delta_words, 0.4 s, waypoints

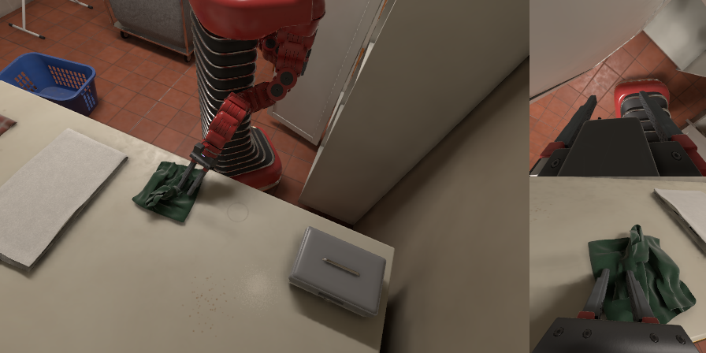R -162 828 452, -48 62 -63, -80 -1 60, 31. L 335 1053 1437, 0 100 0, 38 0 -92, 80. Camera 1750, 10 84 53, 99 -12 0

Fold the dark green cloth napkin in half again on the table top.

R down 8 L right 0 tipaway 0
